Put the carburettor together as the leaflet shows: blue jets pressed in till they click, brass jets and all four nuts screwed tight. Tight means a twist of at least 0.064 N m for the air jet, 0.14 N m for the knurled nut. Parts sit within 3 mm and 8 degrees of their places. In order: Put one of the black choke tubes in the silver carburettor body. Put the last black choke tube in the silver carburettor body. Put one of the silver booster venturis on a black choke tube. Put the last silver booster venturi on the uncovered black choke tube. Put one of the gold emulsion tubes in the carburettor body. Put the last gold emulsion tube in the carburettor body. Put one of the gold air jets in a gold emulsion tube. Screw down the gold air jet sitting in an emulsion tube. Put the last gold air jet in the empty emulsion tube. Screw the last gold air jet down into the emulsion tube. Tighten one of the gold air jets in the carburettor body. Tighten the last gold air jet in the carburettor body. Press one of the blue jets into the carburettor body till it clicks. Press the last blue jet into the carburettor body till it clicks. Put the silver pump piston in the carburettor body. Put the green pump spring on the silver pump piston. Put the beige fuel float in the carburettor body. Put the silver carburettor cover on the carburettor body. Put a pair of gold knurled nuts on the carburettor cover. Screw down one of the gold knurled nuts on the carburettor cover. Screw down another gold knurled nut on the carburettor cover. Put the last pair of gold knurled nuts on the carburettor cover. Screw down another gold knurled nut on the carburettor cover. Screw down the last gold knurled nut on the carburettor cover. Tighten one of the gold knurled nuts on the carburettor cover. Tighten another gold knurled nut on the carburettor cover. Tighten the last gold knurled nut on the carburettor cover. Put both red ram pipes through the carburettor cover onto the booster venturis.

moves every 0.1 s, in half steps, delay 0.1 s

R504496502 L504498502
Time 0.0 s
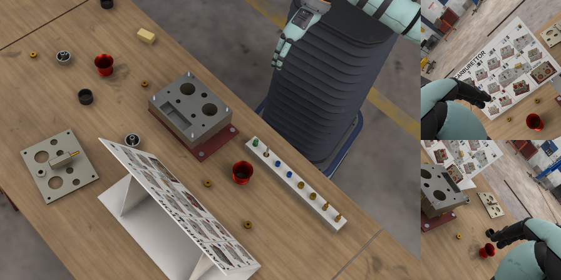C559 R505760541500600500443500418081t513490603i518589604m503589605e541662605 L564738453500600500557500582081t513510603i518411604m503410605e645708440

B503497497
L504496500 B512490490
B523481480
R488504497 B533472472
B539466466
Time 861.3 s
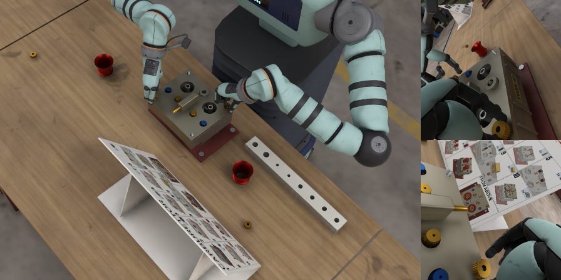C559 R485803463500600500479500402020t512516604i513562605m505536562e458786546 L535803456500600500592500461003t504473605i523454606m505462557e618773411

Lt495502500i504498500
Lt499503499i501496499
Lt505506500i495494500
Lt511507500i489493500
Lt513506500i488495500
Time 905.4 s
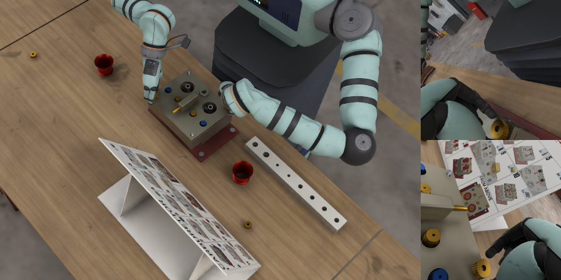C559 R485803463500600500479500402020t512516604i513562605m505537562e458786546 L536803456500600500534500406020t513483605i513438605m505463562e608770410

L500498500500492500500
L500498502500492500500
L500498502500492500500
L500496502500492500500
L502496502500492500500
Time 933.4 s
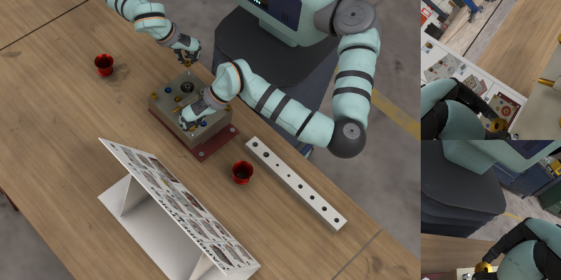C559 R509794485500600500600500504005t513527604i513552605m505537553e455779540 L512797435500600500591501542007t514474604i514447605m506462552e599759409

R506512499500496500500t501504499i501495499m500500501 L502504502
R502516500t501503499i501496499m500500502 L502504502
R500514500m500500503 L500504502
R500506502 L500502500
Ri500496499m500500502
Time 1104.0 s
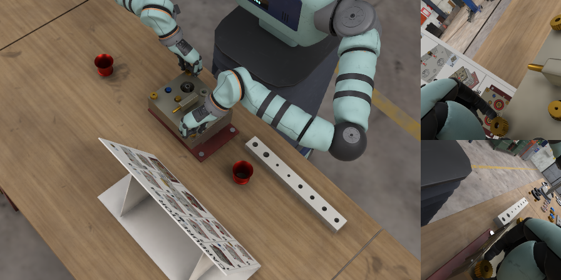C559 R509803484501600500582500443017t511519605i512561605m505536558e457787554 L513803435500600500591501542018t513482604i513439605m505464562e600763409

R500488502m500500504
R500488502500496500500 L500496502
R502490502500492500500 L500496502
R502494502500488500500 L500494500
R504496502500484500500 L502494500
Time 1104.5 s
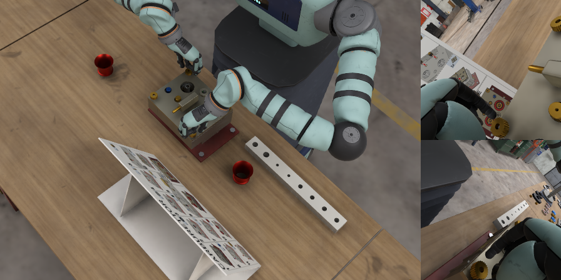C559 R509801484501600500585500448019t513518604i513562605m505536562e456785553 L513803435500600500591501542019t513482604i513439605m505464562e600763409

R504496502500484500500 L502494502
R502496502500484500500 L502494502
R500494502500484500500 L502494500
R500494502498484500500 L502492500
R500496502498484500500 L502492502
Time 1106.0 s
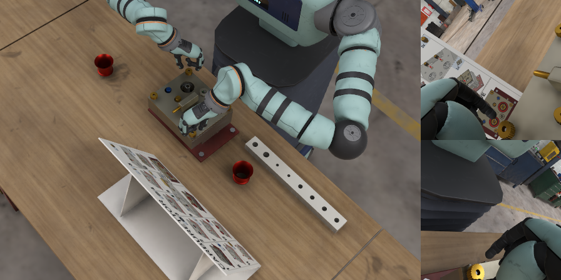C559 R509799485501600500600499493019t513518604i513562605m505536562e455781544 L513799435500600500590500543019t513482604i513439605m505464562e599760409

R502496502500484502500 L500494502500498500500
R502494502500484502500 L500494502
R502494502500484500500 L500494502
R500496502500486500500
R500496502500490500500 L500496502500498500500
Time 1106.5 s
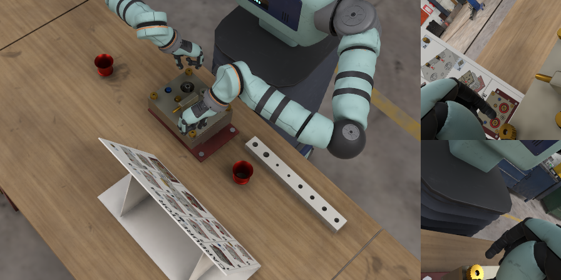C559 R509799485500600500600500508019t513518604i513562605m505536562e455779541 L513799435500600500590500544019t513482604i513439605m505464562e599760409

R502496502500492500500 L500494502
R502496502498494500500
R502498502498496500500
R502498502
hold
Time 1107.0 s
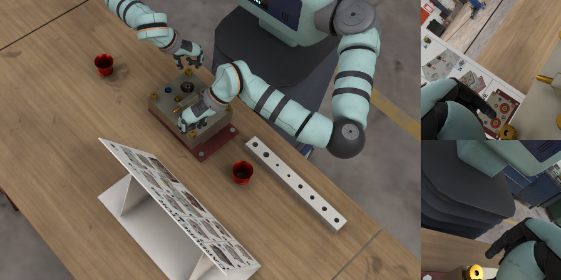C559 R509799485500600500599500513019t513518604i513562605m505536562e455779540 L512798435500600500589500545019t513482604i513439605m505464562e598760409

L502496502
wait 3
L500498504
L500496504
hold
hold
L502498502
hold
Lt500501501i500498501m500500501
Lt500507502i501492502m499499510
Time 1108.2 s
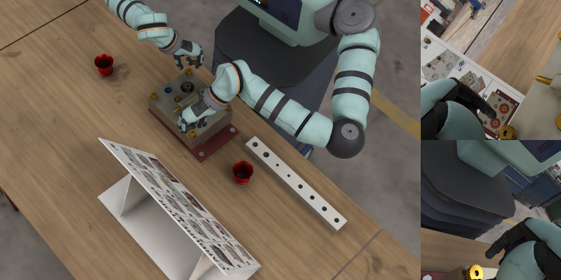C559 R509799485500600500599500512019t513518604i513562605m505536562e455779540 L512798435500600500589500545019t513482604i513439605m505464562e598759409

Lt500516502i503482501m499492527
Lt500523499i504478498m498468539
Lt500521498i502481497m499450533
Lt500514497i502488497m499454517
Li502495499m500476503
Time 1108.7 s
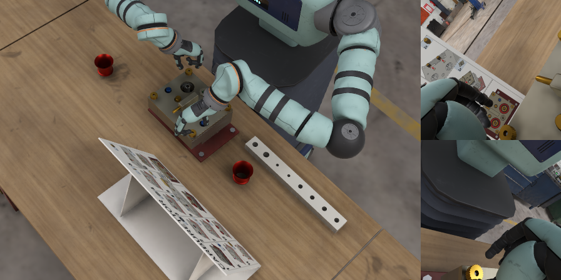C559 R509799485500600500599500512019t513518604i513562605m505536562e455779540 L512798435500600500589500545072t513506604i516414605m504428605e598759409

Lm500490499
hold
Lm500497500
Rt500499500i500501500m500500501
Rt500494501i500507501m499501508
Rt500484501i502517501m499507525
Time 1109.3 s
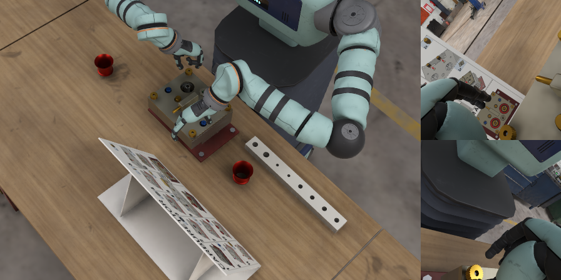C559 R509799485500600500599500512019t513517604i513562605m505536562e455779540 L512798435500600500589500545081t513510603i518411604m504411605e598759409

Rt500477500i504523500m498531540
Rt500477498i502518498m499550534
Ri502511498m499546519
Ri502505498
Rm500511499
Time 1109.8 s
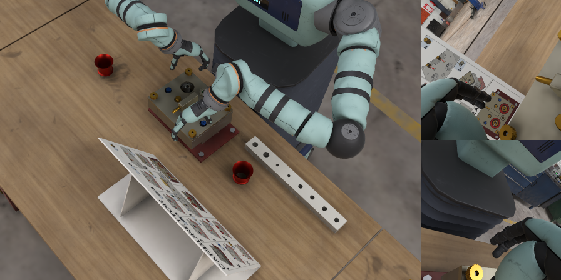C559 R509799485500600500599500512081t512491604i516588605m504583606e455779540 L512798435500600500589500545081t513510603i518411604m504411605e598759409

hold
Rt500504501i501496500m500495499 Lt500490501i500505501m500505500
R500498500t500510501i500492500m500488500 L502500502t500485501i500510501m500510500
R500500498502500500500t500513501i500491499m500487500 L502502502t500485501i500512501m500512500
R502504500t500513501i500494499m500487501 L502502502t500487500i500512500m500512500
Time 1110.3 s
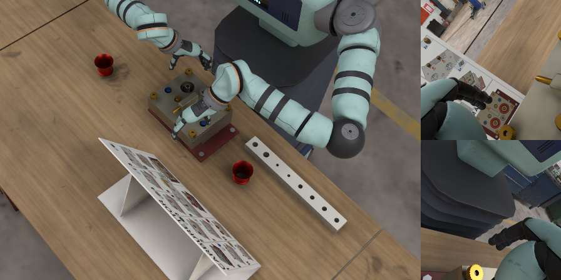C559 R509799485500600500599500512072t513496604i517579607m504581605e455779540 L513799435500600500589500545069t513500604i518419606m504417605e598760409

R502504500t500512500i500493499m500488500 L502502502t500487500i500511500m500512500
R502504500t500512500i500489500m500488500 L500502502t500493500i500511500m500512500
R502504502t500511500i500488500m500495500 L500504502t500493500i500510500m500512500
R502504504t500504500i500495500m500495500 L502504502i500501500m500500499
R502506502t500503500i500496500m500497500 L502506502t500491499i500502499m500500499
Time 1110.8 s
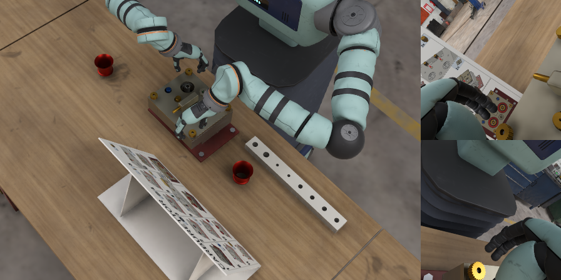C559 R509801484500600501599500512040t512513605i517565605m504566605e456780540 L512800435500600500589500545039t513486604i518435606m504435605e598761409

R502506502t500499500i500499500m500499500 L504506500t500498500i500502500m500503500
R502506502t500504499i500495499m500499499 L504506500i500504500m500503500
R502504502t500502500i500499500m500499500 L502504502i500501500m500500501
R502502502t500504500i500498500m500498500 L500502504i500501500m500502500
R500500502t500501500i500501500m500499500 L500500504t500501500
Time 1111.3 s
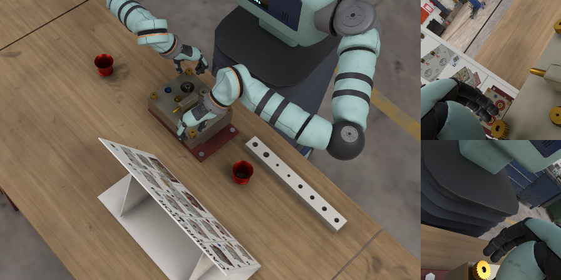C559 R509803484500600501599500512034t513516604i517562605m504563605e456781540 L513802435500600500589500545034t513483604i518437605m504435605e599762409

hold
R502498502t500499500
hold
Rt500505500i500496500m500496500
R500498502
Rt500505500
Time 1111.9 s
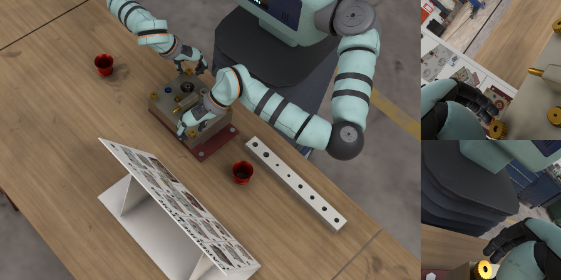C559 R509803485500600501599500512027t513520605i517560605m504560605e456782541 L513803435500600500589500545033t513484604i518437605m504438605e599763409

Rt500505500i500496500m500496500
Rt500504500i500496500m500496500
R502498502t500504500m500496500
Rt500504500i500496500m500496500
Rt500499500i500496501m500496501
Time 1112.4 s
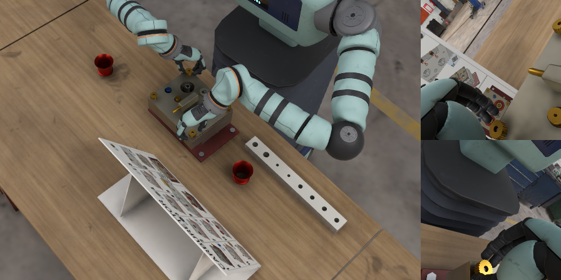C559 R509803485500600501599500512018t513524605i517555605m504554605e456782541 L513803435500600500589500545033t513484604i518437605m504438605e599762409

Ri500496500m500496500
Rt500499500i500495500m500495500
Ri500494500m500499500
Rt500502500i500498500
Rt501509498i500496498m500498499
Rt501516495i500493496m500495497
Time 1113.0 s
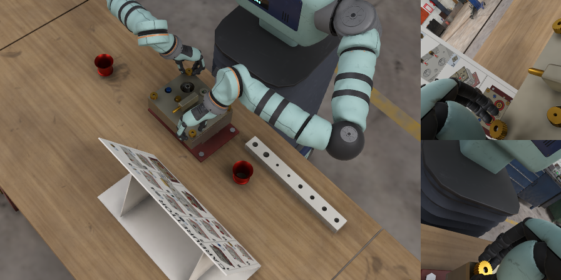C559 R509803485500600501599500512013t513525605i518550605m504551605e456782541 L513803435500600500589500545033t513484604i518437605m504438605e599762409

R500498502i500491496
Rt501515496m500494498
Rt501514496i499491497
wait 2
R502496502500508500500
R500496500500514500500e503510508
R500496500500510500500
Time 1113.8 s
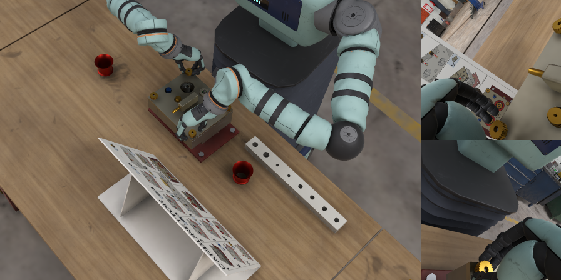C559 R509803485501600501600499507012t513526604i518550605m503551606e457783542 L513803435500600500589500545033t513484604i518437605m504438605e599763409

hold
Rt501516495i499490497m501492497
Rt501513496i499491497m501493497
Rt501516494i499489496m500492496
R502496500500508502500t502518493i500487495m500491496
R502496500500514502500t502519493
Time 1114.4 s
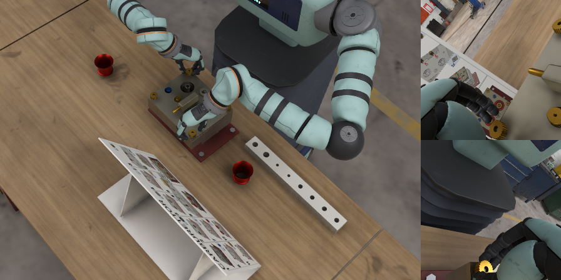C559 R509803485500600501600500503011t513526604i518549605m503551605e457783542 L513803435500600500589500545033t513484604i518437605m504438605e599763409

R500496500498510500500
Rt502516495i498490496m501492497
R500496502500502500500
Rt502518493i498488495m500491496
R500496500t503519493
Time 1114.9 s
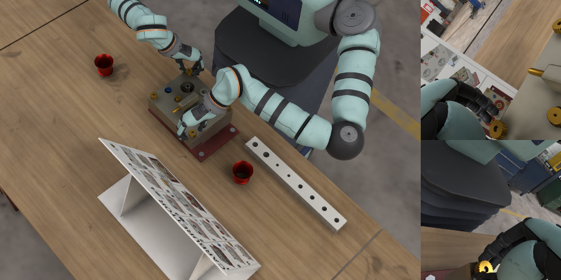C559 R509803485500600501600500498011t512526604i518549605m504551606e457784544 L513803435500600500589500545033t513484604i518437605m504438605e599763409

R502496500500508500500
R502494500500514500500
R502494500500510500500
hold
hold
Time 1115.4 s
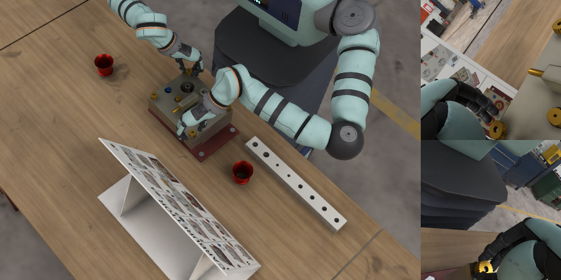C559 R509803485501600501600499492011t512526604i518549605m502550605e456784545 L513803436500600500589500545033t513484604i518437605m504438605e599763409

R502496500500508502500
R502496500500514502500
R502496500500512500500
hold
hold
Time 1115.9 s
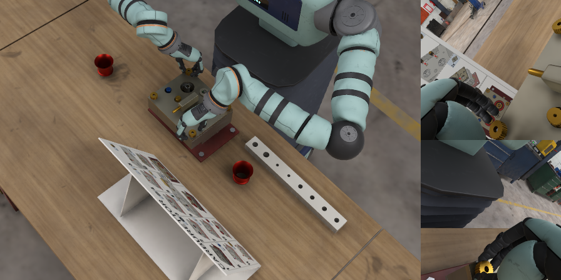C559 R509803485500600501599500485010t511526604i518549605m502550605e456784547 L513803436500600500589500545033t513484604i518437605m504438605e599763409

R502494500498508500500
R502494500498514500500
R502496500500510500500
Rt506519493
hold
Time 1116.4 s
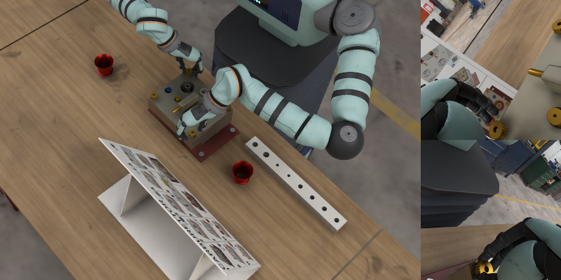C559 R509803485500600500598500478010t510526604i518548605m502550605e456785548 L513803436500600500589500545033t513484604i518437605m504438605e599763409

hold
R502494500500508500500
R502494500500516502500
hold
R502494500500504500500t508519493
hold
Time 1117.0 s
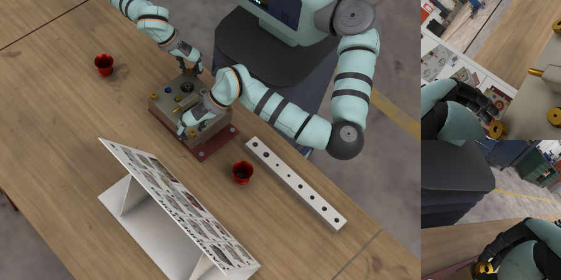C559 R509803485500600501596500472010t510526604i518548605m502550605e456785549 L513803436500600500589500545033t513484604i518437605m504438605e599763409

hold
R502496500500508500500e504508504
R500496500500516500500e505510508
Re500504504
Rt508519493i498488495m502490495
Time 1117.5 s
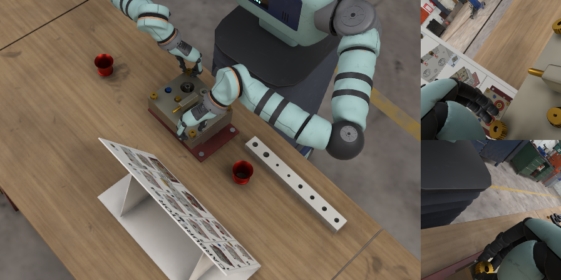C559 R509803485500600501594500465011t511526604i518548605m502551606e457786551 L513803436500600500589500545033t513484604i518437605m504438605e599763409

hold
hold
R500496498498510502500
R498496498498516502500t500515495
R498496498500512500500
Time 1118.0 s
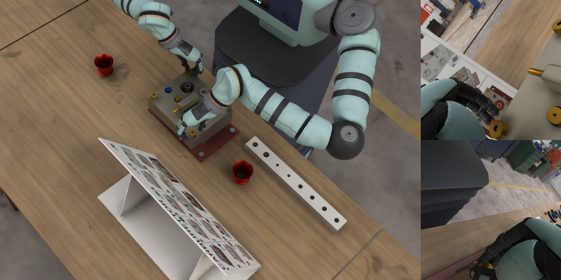C559 R509803485500600500592500460007t518529603i517547605m504551606e457786552 L513802436500600500589500545033t513484604i518437605m504438605e599763409

Rt498514495m500489495
Rt498516494i500489495m500488494
hold
R500498500500500500500
hold
Rt497516494m501487494
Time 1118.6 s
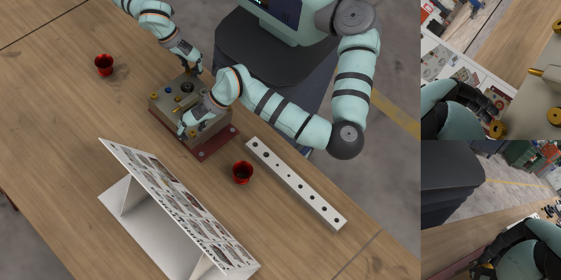C559 R510803485501600501591500458006t517529604i518546604m504551605e457787552 L513803435500600500589500545033t513484604i518437605m504438605e599763409

hold
R502498502
hold
Rt496516494i499491497
hold
Rm499488495
Rt498508498i499496498m500494498
Rt501500500i500501500m501500500
Rt501499500m501501500
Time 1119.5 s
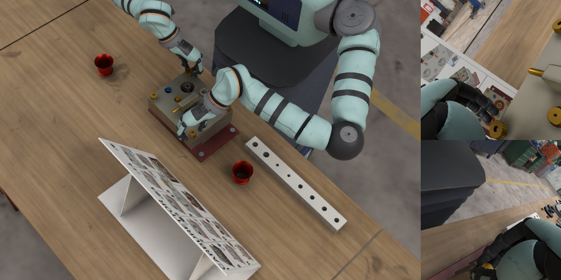C559 R510803485500600501591500458007t516528604i518545604m504551606e457787552 L513803435500600500589500545033t513484604i518437605m504438605e599763409

Rt500499500i500502500m501502500
Rt500498499i500502499m500502499
Rt500497499i500503499m500503499
Rt498491500i500513500m500509499
Rt497491501i500517501m499509500
Rt496493501i499512501m499506500
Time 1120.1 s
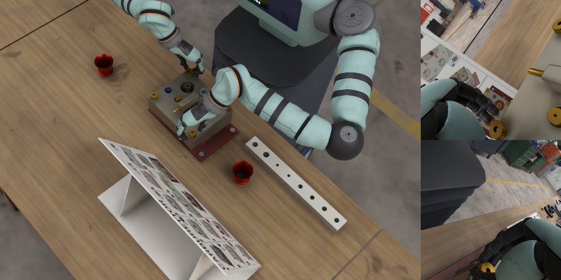C559 R510803485500600501591500458022t517522604i519554604m505559605e457787552 L513803435500600500589500545033t513484604i518437605m504438605e599763409

hold
Rt498498500i499500500
hold
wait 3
L500500502t500497500i500504500m500503500
L500504502t500495500i500505500m500505500
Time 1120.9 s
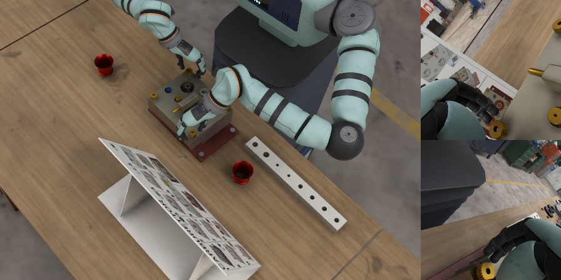C559 R510803485500600501591500458033t513516605i517563605m504562605e457787552 L513803435500600500589500545033t513484604i518438605m504438605e599763409

L500502502i500505500
Lt500496500i500505500m500505500
Lt500496500i500505500m500505500
Lt500496500i500505500m500505500
Lt500495500i500506500m500505500
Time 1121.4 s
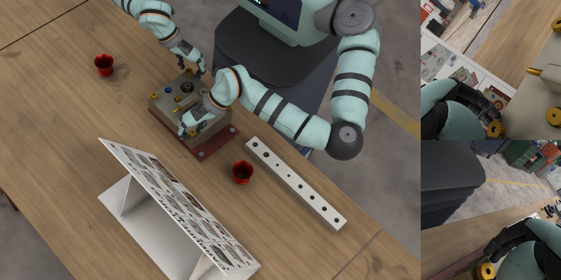C559 R510803485500600501591500458034t513516605i517563605m504562605e457787552 L512803436500600500589500545021t513479605i518445606m504445605e598763410

Lt500495500i500501500m500505500
Lt500495500m500505500
Lt500498500i500504499m500501500
Lt501492498i500509498m500502499
Lt501491497m500503498
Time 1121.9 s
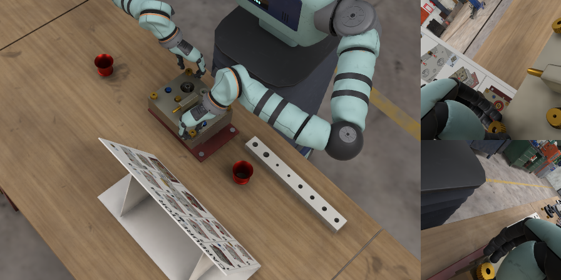C559 R510803485500600501591500458034t513516605i517563605m504562605e457787552 L512803436500600500589500545014t513475605i518450605m504448606e598763410

Lt501489497i500508498m500505498
Lt501488497m500506498
Li499507498
Lt501486496i499508498m500506498
hold
Lt501484495i499509496m500507497
hold
L502498500500504500500t501482494i499510496m501508497
L502498500500510500500
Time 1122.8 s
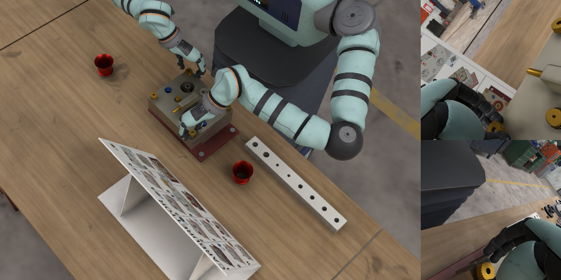C559 R510803485500600501591500458034t513516605i517563605m504562605e457787552 L512803436500600500590500544011t513474605i517452605m503449605e599763409

L502498500500512500500t501480493i499511496
L502498500500510502500t501479492i499512495m500508496
L502498502500510502500
L502498500500512500500t501477491i500513494m500508496
L502498500500512500500i500514494
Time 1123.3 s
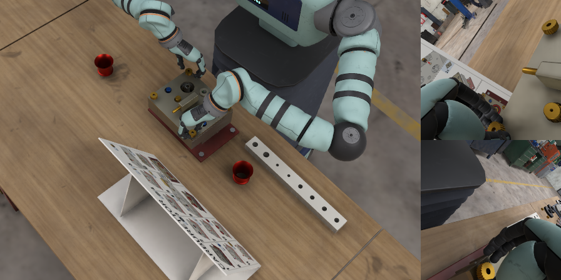C559 R510803485500600501591500458034t513516605i517563605m504562605e457787552 L512803436500600500594500534010t514474605i517452605m503450605e601764409

L502498500500510500500t499480492i500512495
L502496500500510500500t499478491i499513494
L502496500498512500500t499475489i499515493m501509496
L502498500498512500500t499474489i499516493
L502496500500512500500
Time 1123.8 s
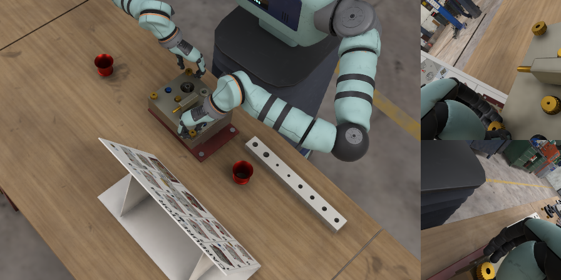C559 R510803485500600501591500458034t513516605i517563605m504562605e457787552 L512803436500600500597500524005t515470604i515453604m504452604e602764409

L504496498500510500500i501516493m500509496
L504496498500510502500t498478490
L504496498500512500500
L504496496500512500500t497478490i500512494
L502496496500510500500
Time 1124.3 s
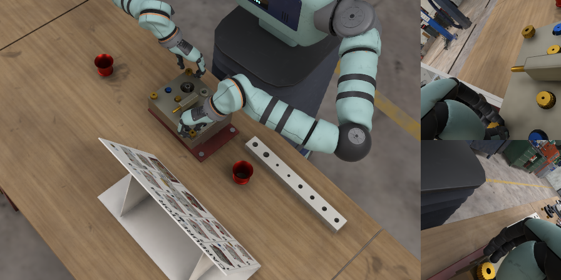C559 R510803485500600501591500458034t513516605i517563605m504562605e457787552 L513803436500600500599500513002t515469603i518457604m503452605e604764409

L502496498500510500500
L502496498500510500500t496479490i497508496m501510495
L500496496500510500500
L500496496498512500500
L499496494498512502500i499509496m502512494
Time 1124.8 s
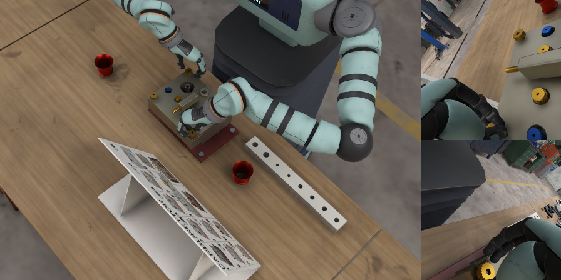C559 R510803486500600500591500458034t513516605i517563605m504562605e457787552 L513804437500600500600500503000t515466603i517459603m502452605e604764409

R500498498 L499496492500510502500
L499496494500510500500
L502496496500510500500t494480491
L502496496500512500500
L502496496498512500500
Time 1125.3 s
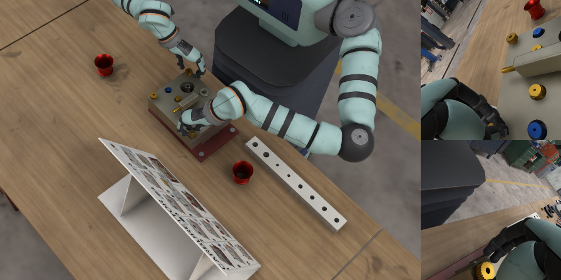C559 R509803485500600501591500458034t513516605i517563605m504562605e457787552 L513804436500600501600500492000t517466603i518460603m503453604e605764409

L502494496498510500500t492481490
L502496496500510500500
L502496496500512500500
L500494498498512502500t499480490i499510495m501508497
L500494498500512502500
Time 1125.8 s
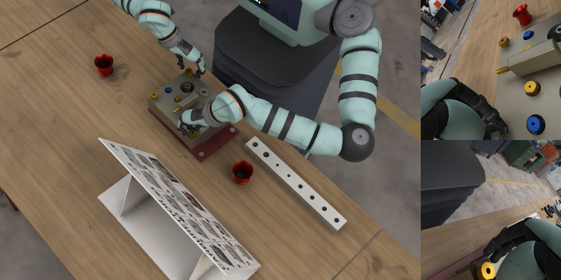C559 R509803485500600501591500458034t513516605i517563605m504562605e457787552 L513804436500600500598501482000t518465603i517460603m503454604e605764409

L500494498500512500500
L500494498500510500500
L500494500498510500500
L500494500498510500500
L500492496500506500500
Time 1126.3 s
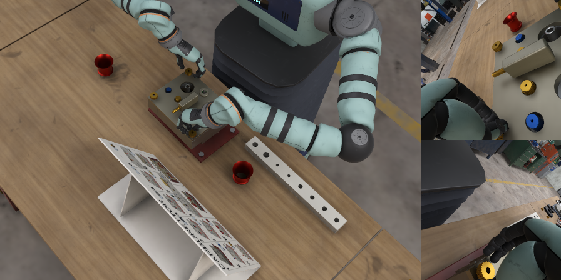C559 R509803485500600501591500458034t513516605i517563605m504562605e457787552 L513804436500600500596500472000t520463602i515460603m504454604e605764409

hold
hold
L502498500500500500500
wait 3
L502498500
hold
hold
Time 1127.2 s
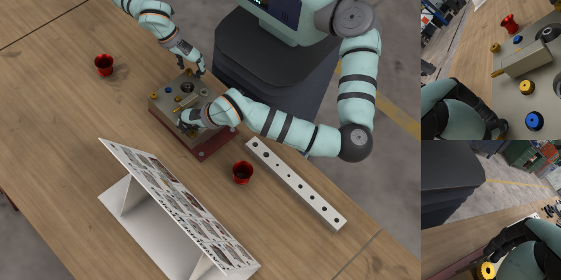C559 R509803485500600501591500458034t513516605i517563605m504562605e457787552 L512804437500600501596500470000t520460601i515460603m504455603e604765409

Li501511494m500507497
Li501511495
Lt497486493i501510495
Lt495494497i500503498m500501499
Lt492511502i500488501m500490501
Lt491523504i501478503m500483502
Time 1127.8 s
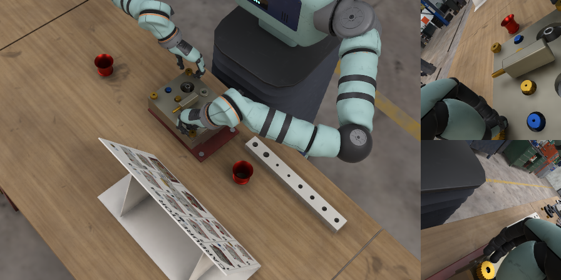C559 R509803485500600501591500458034t513516605i517563605m504562605e457787552 L512804436500600501596500470000t521460601i517460603m503456603e604764409

L504498502t492524504m500484502
Lt491525503i501485501m500485501
Lt494516500i500489500m501490500
Lt498505500i500491500m501492500
L500500502t500499500i500493500
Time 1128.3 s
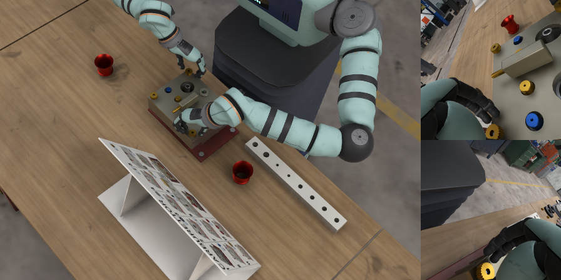C559 R510803485500600501591500458034t513516605i517563605m504562605e457787552 L513804436500600501596501471037t512487604i518439605m504436605e604764409

Li500495501m500498501
Lt501497500m499504500
Lm499505500
hold
Li500498500m500502500
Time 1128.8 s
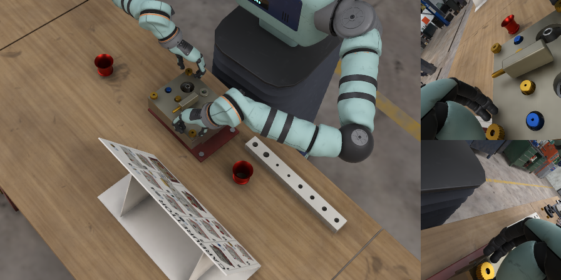C559 R510803485500600501591500458034t513516605i517563605m504562605e457787552 L513803436499600501596501471035t512484604i518436605m503436605e605764409

hold
Li500499501m500501500
hold
L502500502m500501500
L502498498i501499500
L503494492
L503494492498500500500i500501500
L502494496
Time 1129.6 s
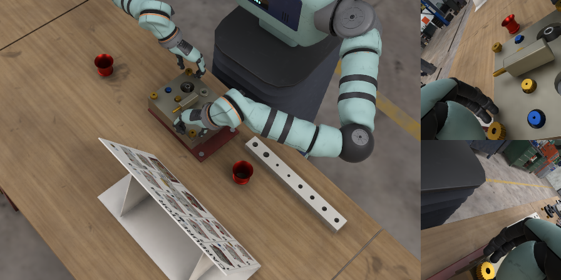C559 R509803485500600501591500458034t513516605i517563605m504562605e457787552 L513803435500600501596500471034t513484604i518435606m503438605e605764409

Li499502500
L500496500
hold
hold
hold
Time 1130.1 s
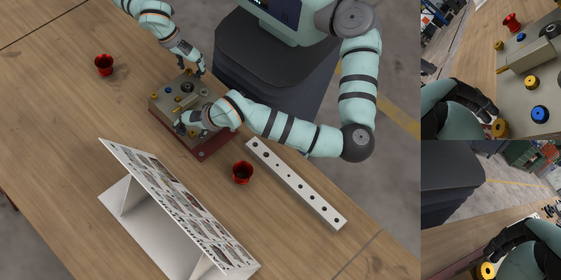C559 R509803485500600501591500458034t513516605i517563605m504562605e457787552 L513803434500600500596500470033t513484604i517437606m503438605e605764409

L502498502t500496500i500507499m500505500
hold
L500498502t500496500i500506500m500505500
L500498502t500496500i500504500m500505500
Li500504500m500505500
Lt500496500i500505500m500505500
